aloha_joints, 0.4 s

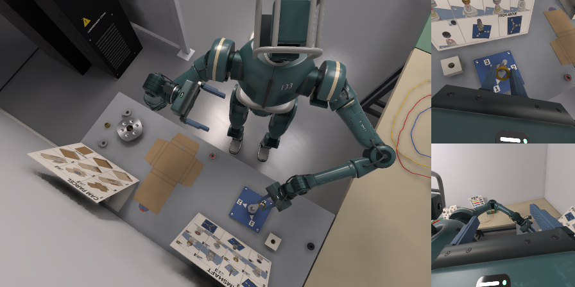R joints 57 47 0 122 -57 70 -4, 333 -149 596, 15 99 -7, 99 -15 -3, 110. L joints 78 49 -97 106 -117 34 21, 533 110 166, 49 -50 -71, -72 -70 0, 29. Torso joints 508. Base. Camera 619 -20 1304, -25 -13 -96, -28 96 -5
[1.361, 0.863, -1.684, 1.844, -2.039, 0.600, 0.372, 0.26, 0.995, 0.820, 0.007, 2.123, -1.001, 1.230, -0.078, 1.00, 0.508, 0.000, 0.000, 0.000]

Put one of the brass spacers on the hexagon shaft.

[1.351, 0.748, -1.669, 1.736, -2.037, 0.609, 0.377, 0.00, 0.996, 0.820, 0.007, 2.124, -1.002, 1.229, -0.077, 1.00, 0.508, 0.000, 0.000, 0.000]
